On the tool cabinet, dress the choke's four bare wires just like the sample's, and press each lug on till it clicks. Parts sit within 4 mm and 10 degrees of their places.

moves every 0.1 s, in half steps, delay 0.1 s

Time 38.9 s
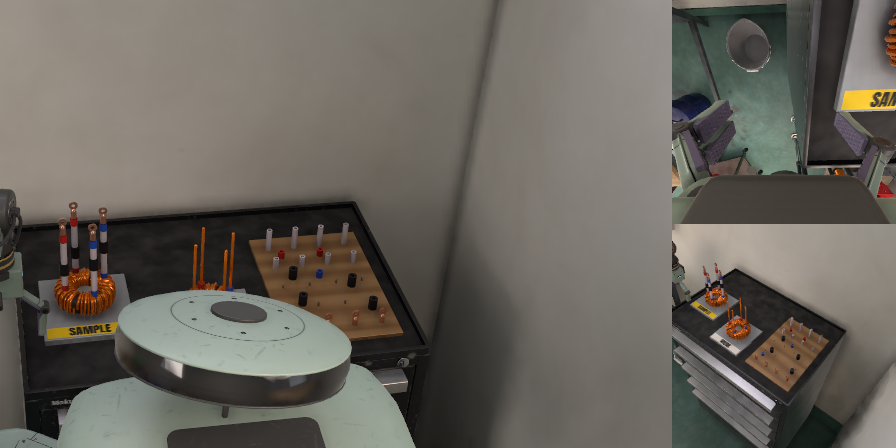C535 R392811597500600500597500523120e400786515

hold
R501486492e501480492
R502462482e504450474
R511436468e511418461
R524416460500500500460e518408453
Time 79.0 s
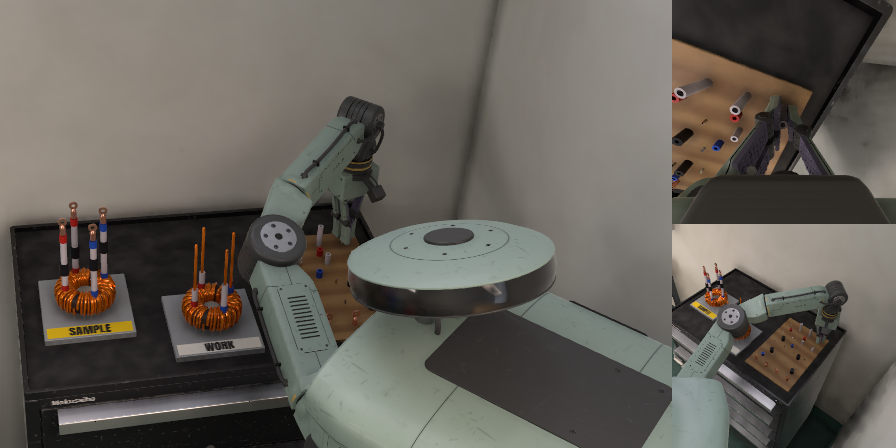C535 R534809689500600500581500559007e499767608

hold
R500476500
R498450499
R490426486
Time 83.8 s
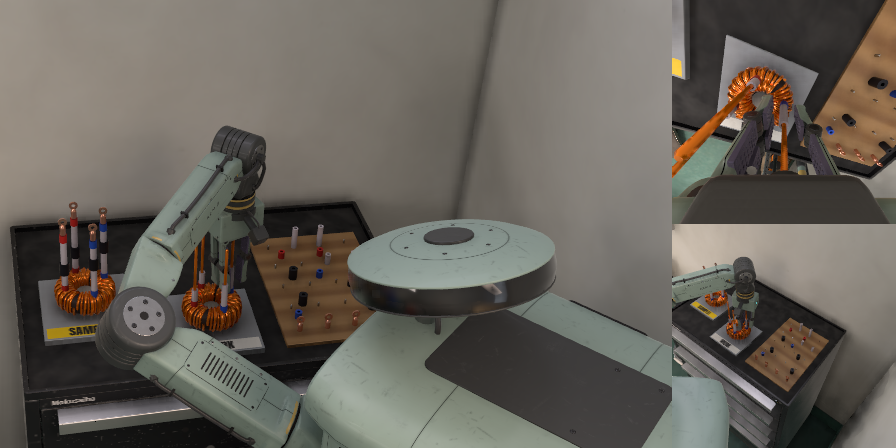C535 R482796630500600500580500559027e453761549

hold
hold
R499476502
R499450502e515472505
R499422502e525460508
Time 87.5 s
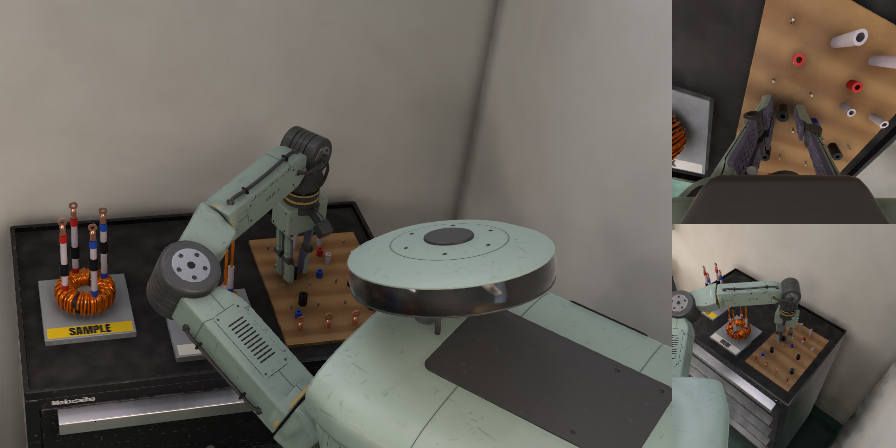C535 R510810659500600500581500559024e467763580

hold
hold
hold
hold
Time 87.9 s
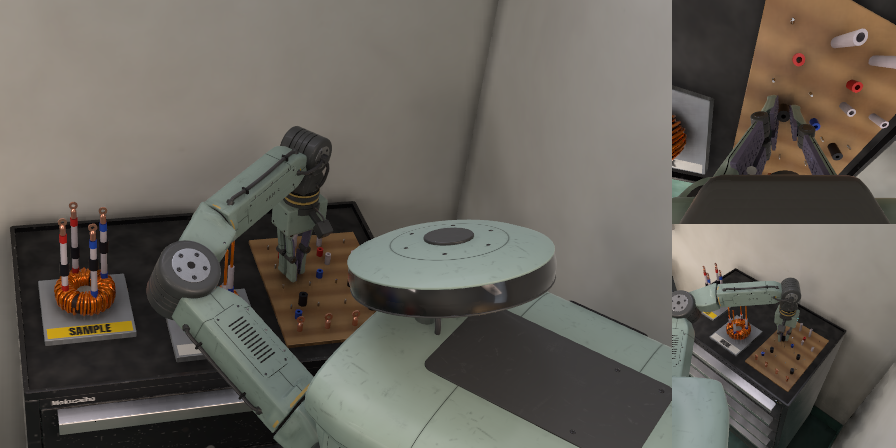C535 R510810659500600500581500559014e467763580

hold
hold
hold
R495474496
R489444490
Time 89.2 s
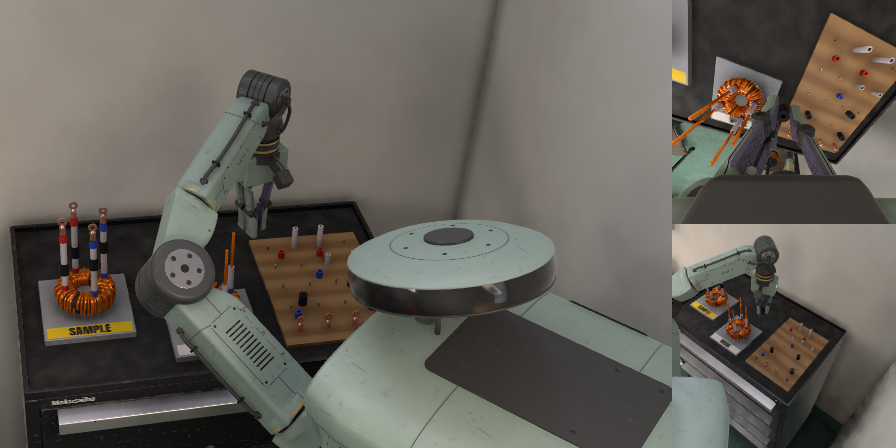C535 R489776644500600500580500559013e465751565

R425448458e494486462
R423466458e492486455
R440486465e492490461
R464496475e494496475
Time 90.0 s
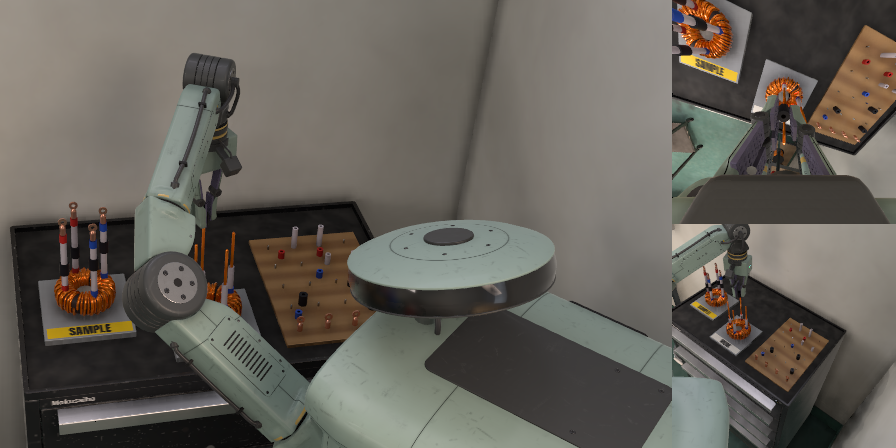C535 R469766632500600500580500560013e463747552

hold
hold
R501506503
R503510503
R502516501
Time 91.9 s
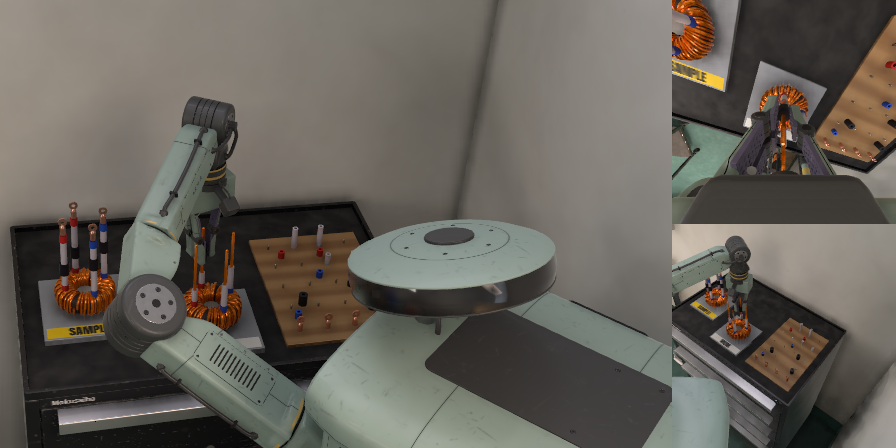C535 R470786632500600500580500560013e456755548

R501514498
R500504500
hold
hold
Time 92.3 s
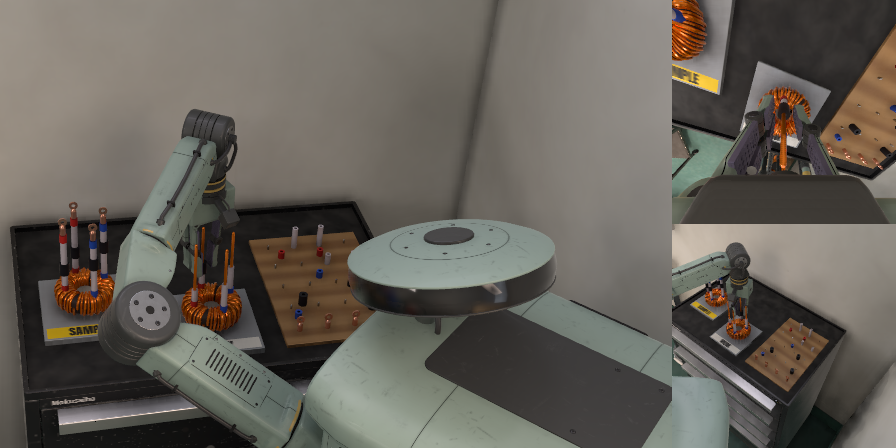C535 R470790632500600500580500560024e455757548

hold
R500476500
R500448500
R500420500e525464513
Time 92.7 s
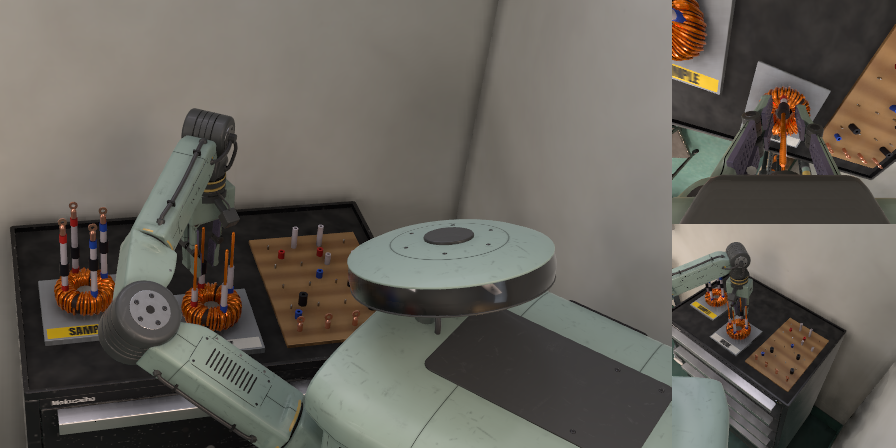C535 R470790632500600500580500560029e455757548

R503406499e533456515
R514410490e530458510
R527426477500502500500e523466499
R548460457500506500500e508480475
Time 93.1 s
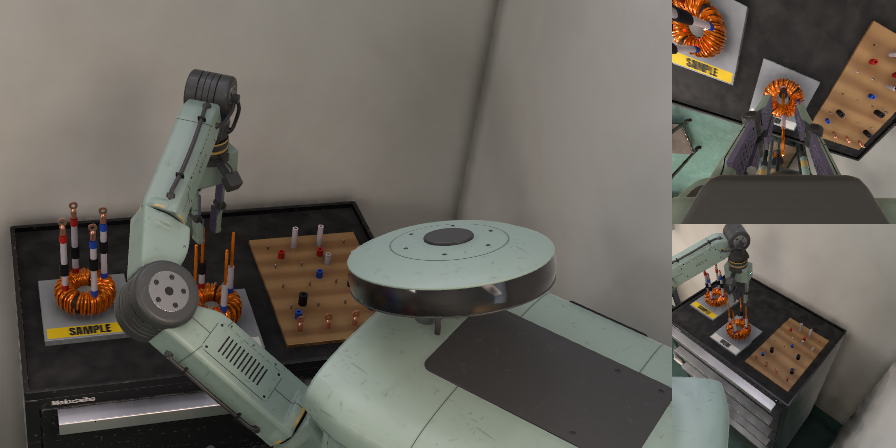C535 R471770631500600500580500560029e461749551

R566490440500506500500e497490459
R580508436498508499500e494494456
R585520448498508499500e492502472
R582540481498510499500e484526516
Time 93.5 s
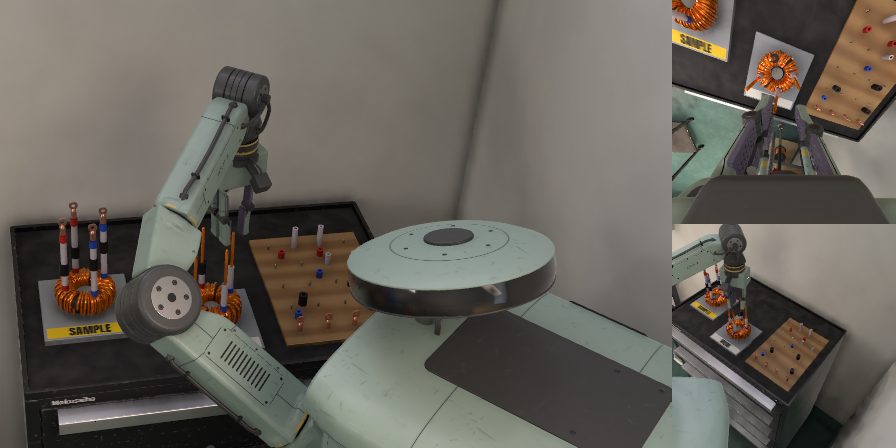C535 R484766621499600501583500556029e462745543

R573558516499510497500e485534546
R561570544499508497500
R552574553498508499500
R551572557501508498500
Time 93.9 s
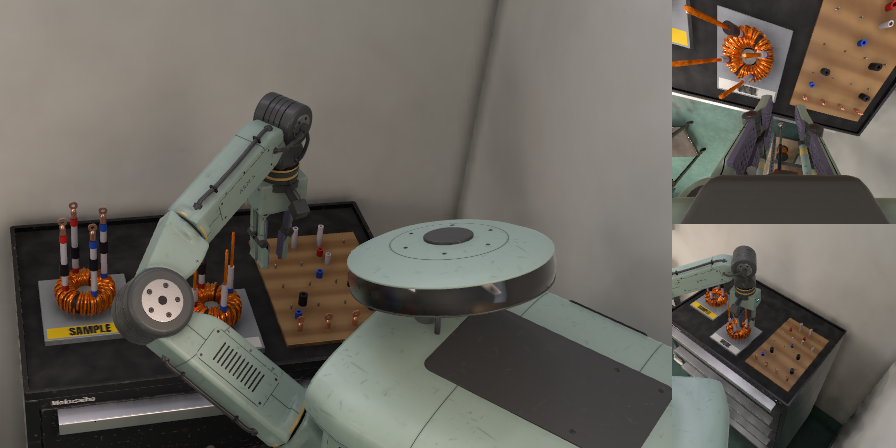C535 R500776622499600500586501551029e459750550

R551568557501508498500
R546564553501508498500
R537556548502506501500
R527542534502504501500e505526542
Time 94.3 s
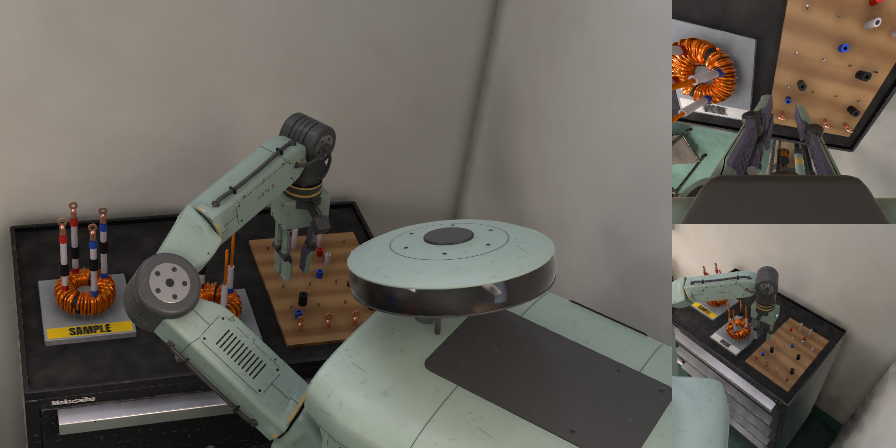C535 R510791634500600499589501546029e461755563

R518528521e499534534
R511518512501502498500e497528522
R506510508
hold
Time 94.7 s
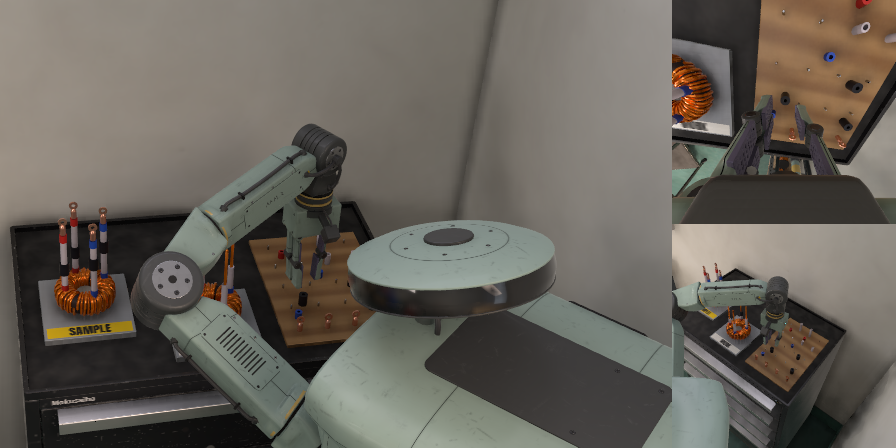C535 R514798639499600500590501544029e462760570

hold
hold
R501516498
R501532498
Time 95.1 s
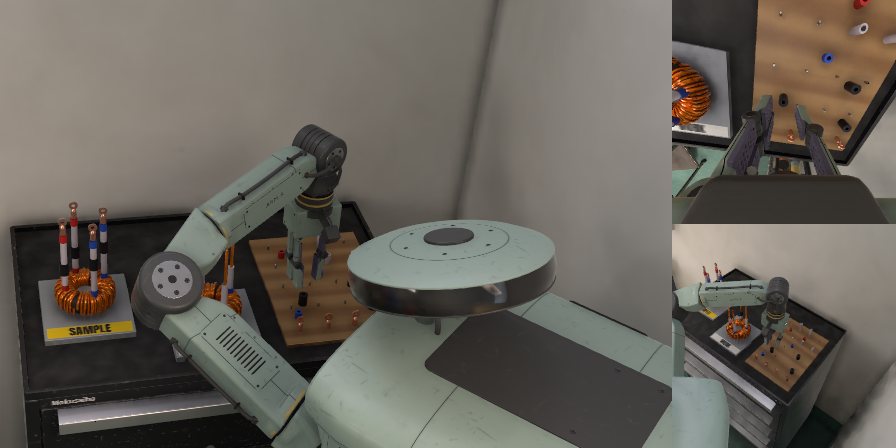C535 R514798640500600500590500543029e462761571

R501542498
R500542500
R502534501
R500524500
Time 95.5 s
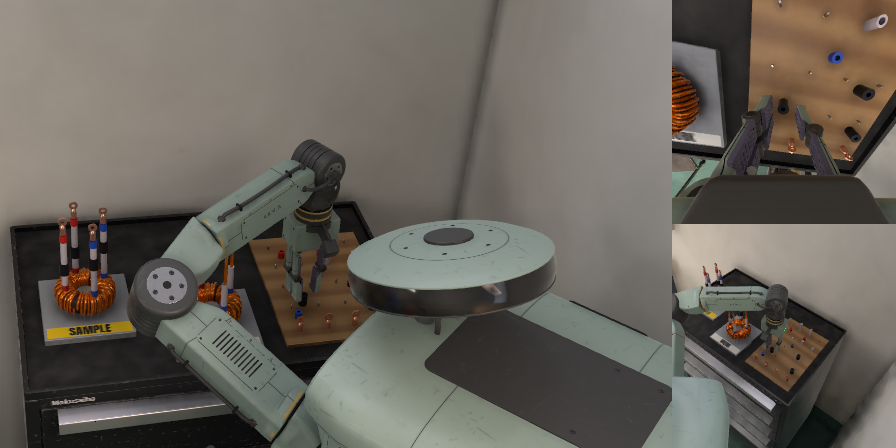C535 R515806640500600500590500543029e460765571

R501512498
hold
hold
R500500500500500500471
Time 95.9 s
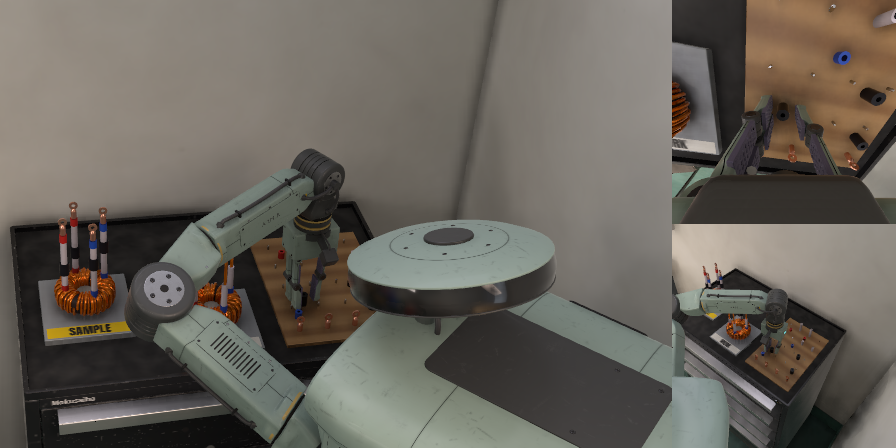C535 R515809640500600500590500543029e459766571

hold
hold
hold
hold
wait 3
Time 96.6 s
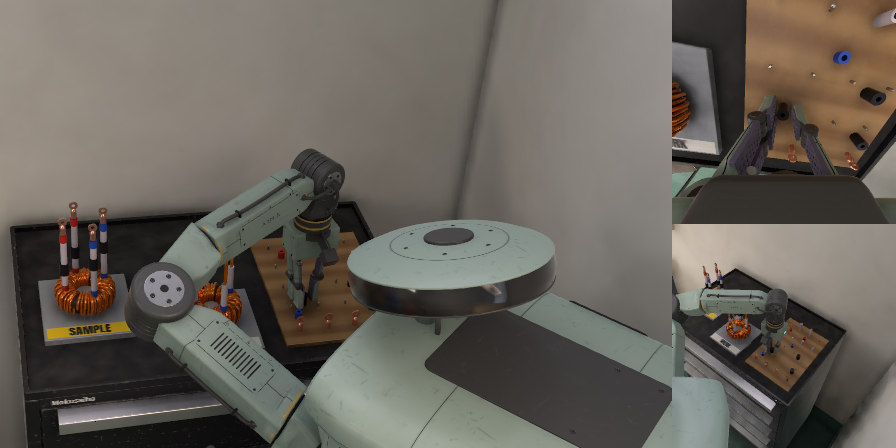C535 R515809640500600500590500543016e459766571

hold
hold
hold
hold
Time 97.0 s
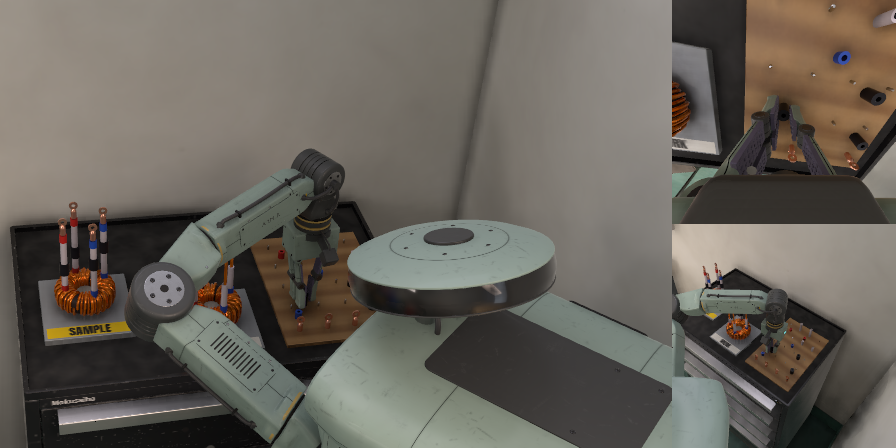C535 R515809640500600500590500543013e459766571

hold
hold
R497474501
R492446499e509472492
R480422491500496500500e508462482
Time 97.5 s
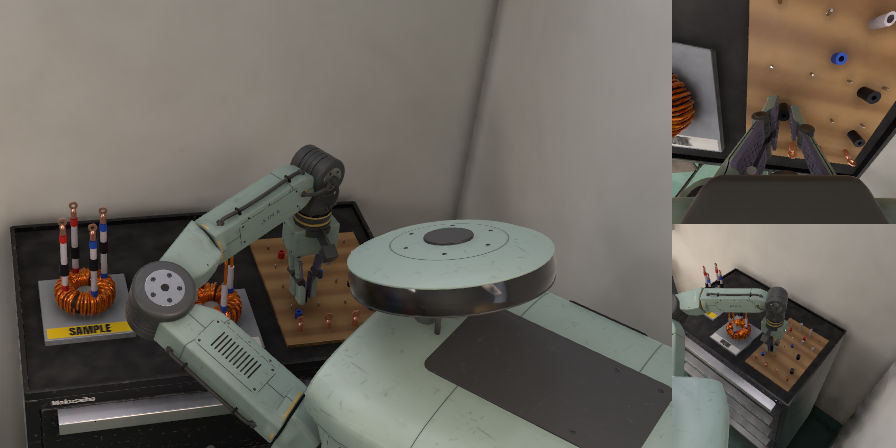C535 R514806640500600500590500543013e459766571

R467410485500494500500e505460472
R456406481500492500500
R453410478499492502500
R448412478499492502500
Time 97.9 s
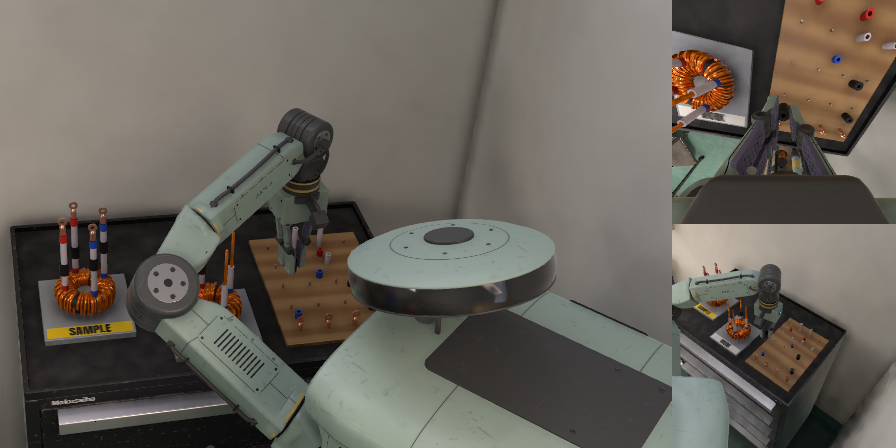C535 R507787636500600500588500548013e461758566

R446416480499492502500
R436422477500490500500e508468465
R429434472500490500500e508460450
R418458466500490500500e501468439
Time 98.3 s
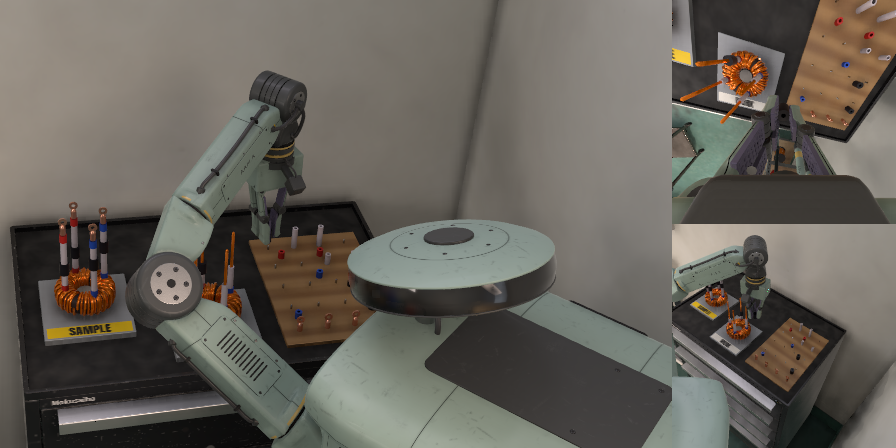C535 R496771632500600500585500552013e462751559

R410480461499492502500e492482436
R413498465499492502500e489494444
R422502470497492501500e492498453
R444502477e494500468
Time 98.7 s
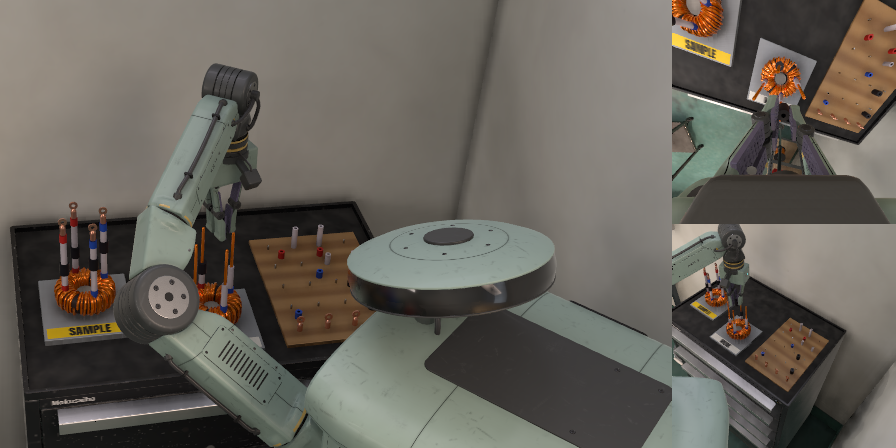C535 R476765623500600500581500559013e461747546

R463500485500498500500e496500480
R479500493
R487500496499498502500
R494500498
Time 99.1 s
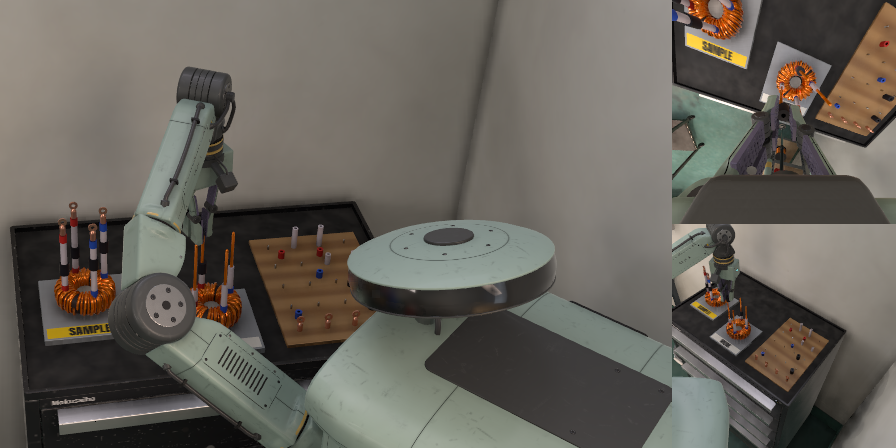C535 R469765620500600500580500560013e460747541

hold
hold
R500506500
R500512500
R500516500
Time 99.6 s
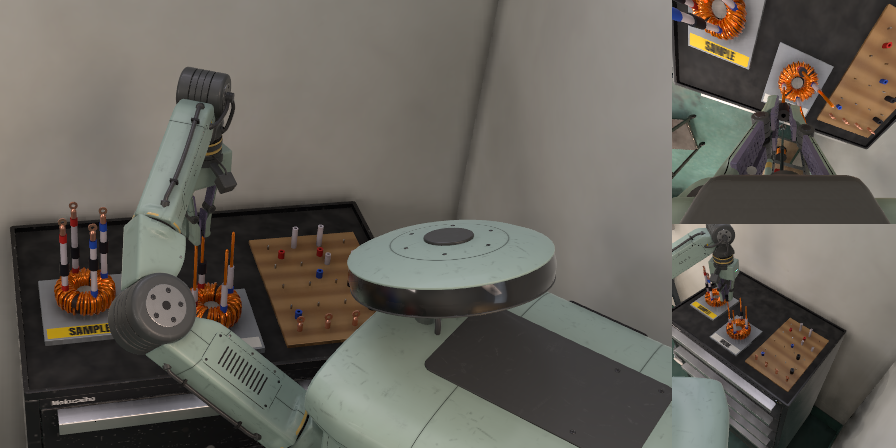C535 R468766620499600500580501560013e460747541

R498516499
R498510499
hold
hold
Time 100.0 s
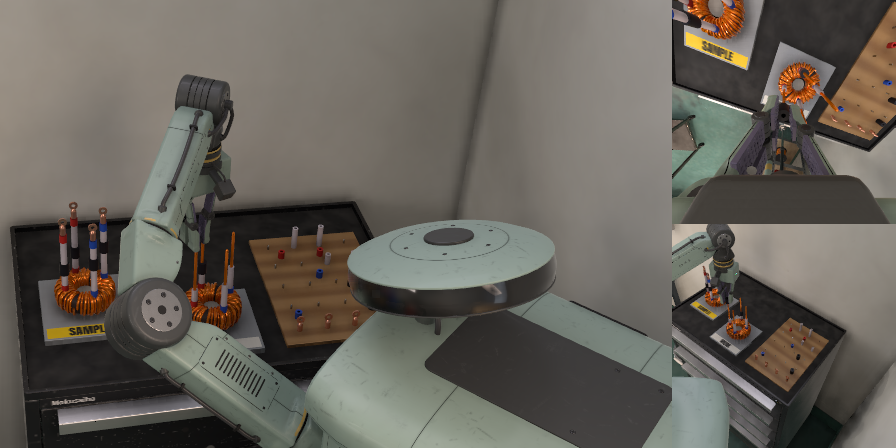C535 R468769620499600500580501560013e459749540

hold
R500522500
R500544500e487516487
R497556501501500498500e484522484
R499558502e484526486
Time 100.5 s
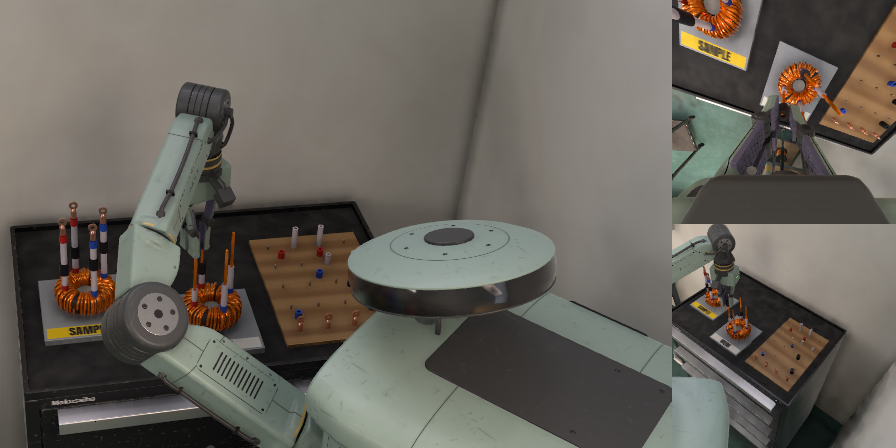C535 R468773620499600500580501560013e457750539

R499560502e483528488
R499558502
R502544501
R502532501500500500515
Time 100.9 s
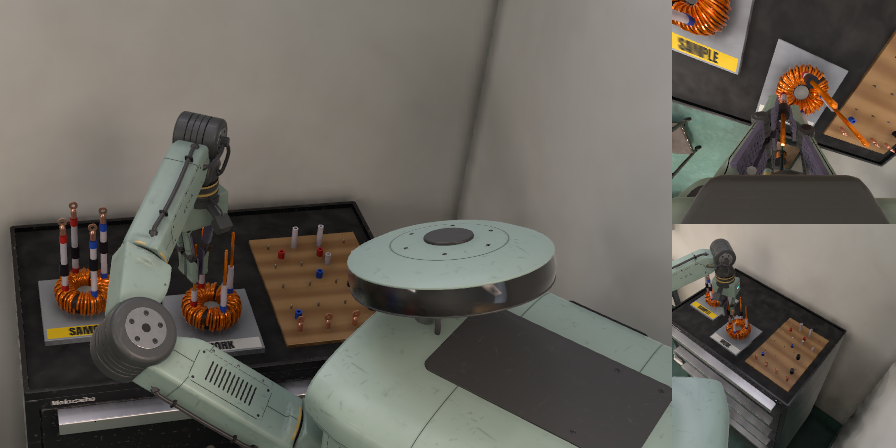C535 R468786620500600500580500560013e454756536

R500516500
R500504500
hold
hold
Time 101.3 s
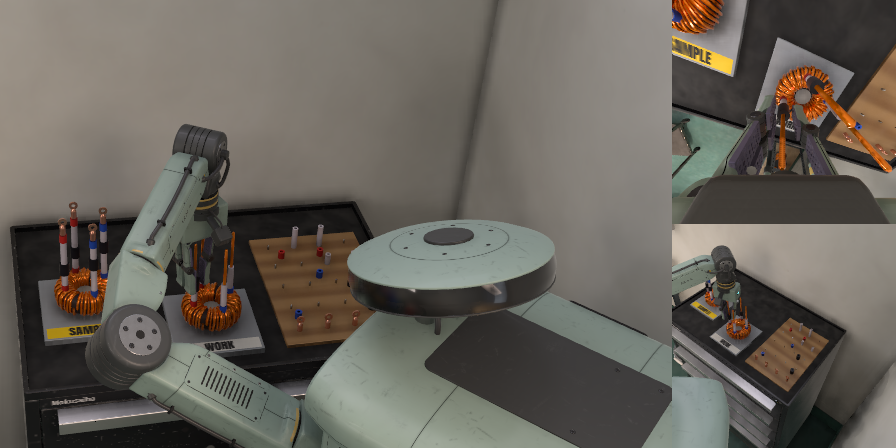C535 R468790620500600500580500560025e453758536

hold
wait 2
R500474500
R501444498
R503414497e524458510
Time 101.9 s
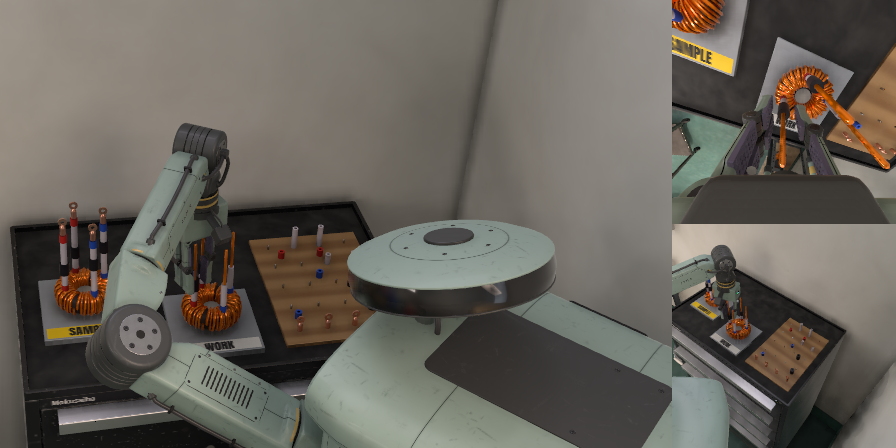C535 R468788620500600500580500560028e453757536

R506398496e532450513
R520404490e532454511
R539428484
R568462479
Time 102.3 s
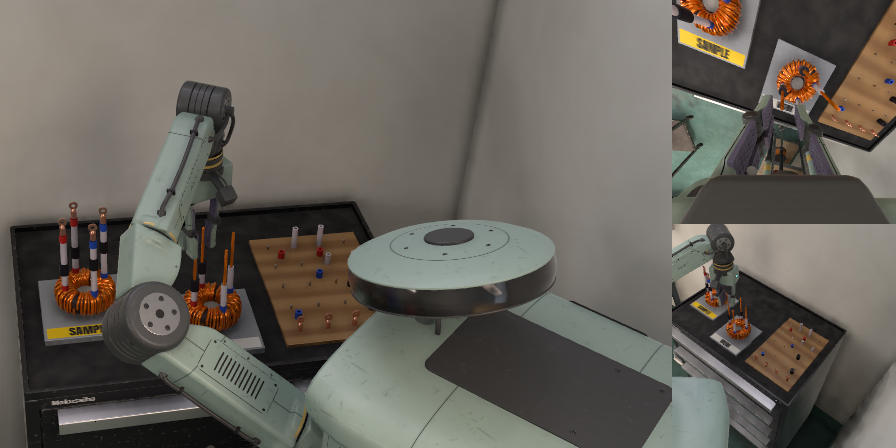C535 R470769619500600500580500560028e459748539

R593496480
R601522502500502500500e502498520
R594538529e499510548
R587548550e497526577
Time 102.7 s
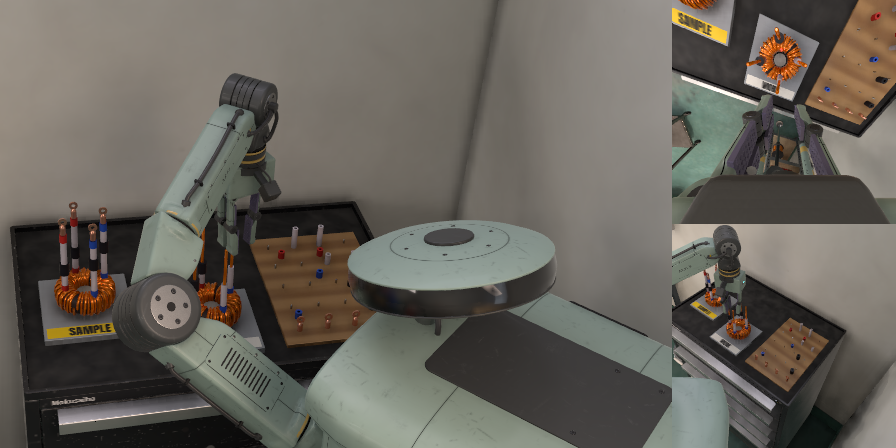C535 R488766616499600500580500560028e462745540

R582552559e504524583
R580554565e508528589
R574554563e513532589
R577556566501502498500
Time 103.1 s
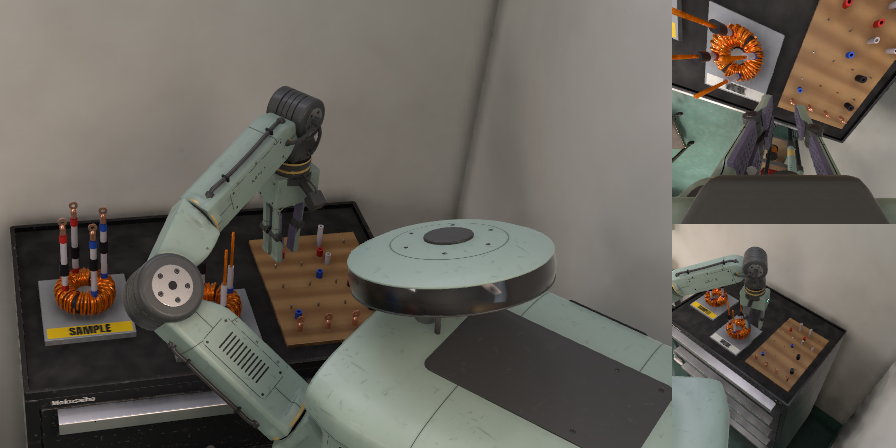C535 R505776628499600500580501560028e462749557

R575554567
R577552566
R576552563
R571550559502502501500e539536578
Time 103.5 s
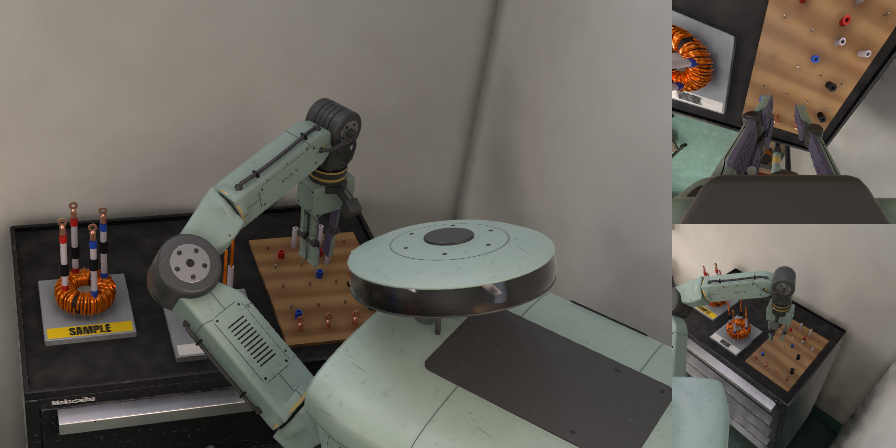C535 R521787642500600499581501559028e468754575

R562546554e535540571
R547538543
R530522529
R516512516
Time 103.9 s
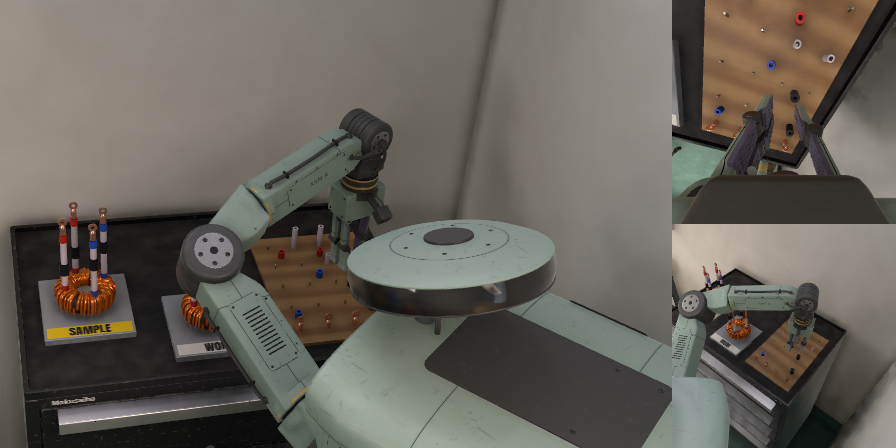C535 R534797654499600499581501558028e476760590

R508506509
R503502503
R502500501
hold
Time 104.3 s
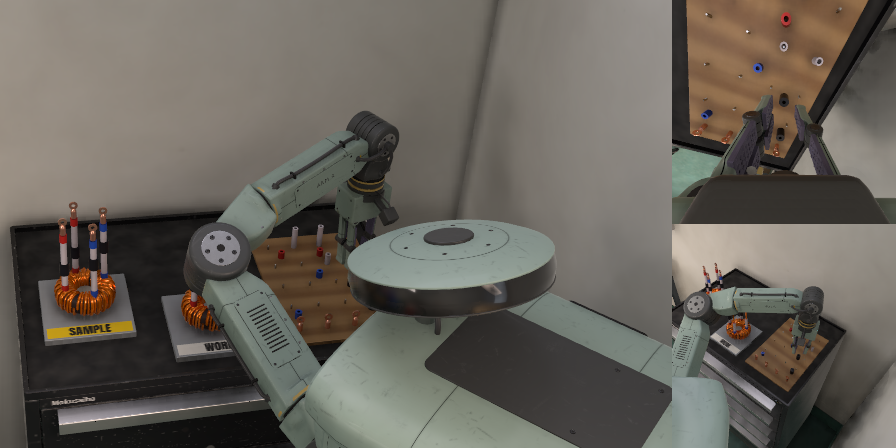C535 R537799656500600500581501558028e478761592

hold
R500516500
R500532500
R498542499
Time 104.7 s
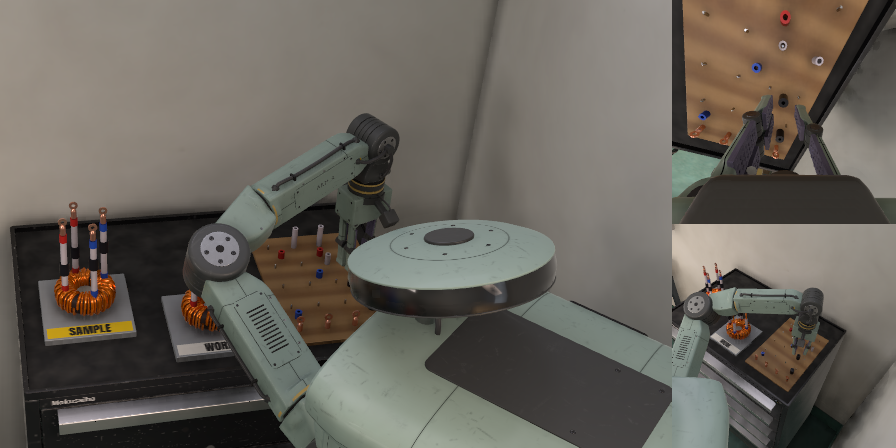C535 R537801656500600500581500558028e478761592

R498542499
R502532501e494510500
R502520501e498502499
R502510501
